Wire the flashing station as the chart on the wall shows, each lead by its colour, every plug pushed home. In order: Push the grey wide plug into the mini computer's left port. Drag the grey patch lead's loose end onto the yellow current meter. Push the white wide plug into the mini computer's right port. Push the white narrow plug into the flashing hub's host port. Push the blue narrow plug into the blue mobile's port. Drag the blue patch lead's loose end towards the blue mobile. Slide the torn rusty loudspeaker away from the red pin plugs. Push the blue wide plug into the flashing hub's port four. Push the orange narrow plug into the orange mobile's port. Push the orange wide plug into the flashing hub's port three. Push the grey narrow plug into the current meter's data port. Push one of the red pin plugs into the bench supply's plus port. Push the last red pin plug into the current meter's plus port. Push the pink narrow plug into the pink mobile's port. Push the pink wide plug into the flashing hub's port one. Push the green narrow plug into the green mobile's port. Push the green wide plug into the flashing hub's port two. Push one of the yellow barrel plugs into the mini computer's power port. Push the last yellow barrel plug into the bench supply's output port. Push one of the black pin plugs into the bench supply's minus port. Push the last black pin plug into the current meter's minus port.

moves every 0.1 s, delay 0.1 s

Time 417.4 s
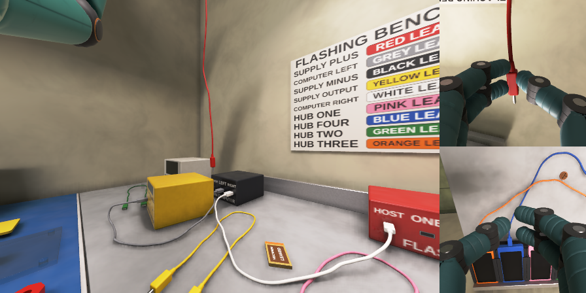C500 R619490215500600500431500572004t500489646i512510647m488510647e603447143 L488376354585521549450500587005t500511646i512490647m488490647e424437326 E536500

L494504505
L492505507
L490505508499500501500
L489505509
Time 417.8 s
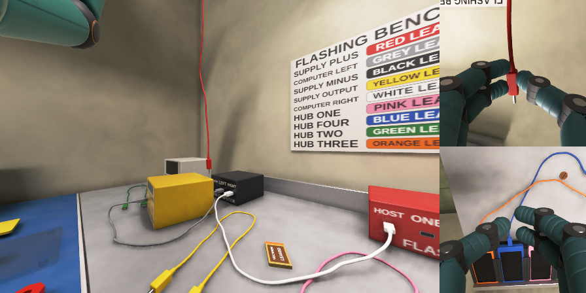C500 R619490215500600500431500572004t500489646i512510647m488510647e603447143 L485377356585522549450500587005t500511646i512490647m488490647e422438326 E536500

L490506509499500501500
L489506508
L487505508500499501500
L485505507500499502500
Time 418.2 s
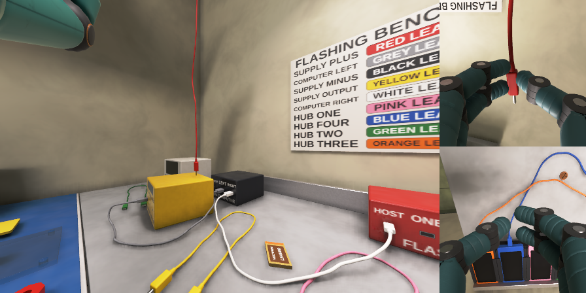C500 R619490215500600500431500572004t500489646i512510647m488510647e603448143 L480380360584524548450500587005t500511646i512490647m488490647e419440326 E536500

L485505506499499502500
L485504505499498501500
L485504505
L485504504500499501500
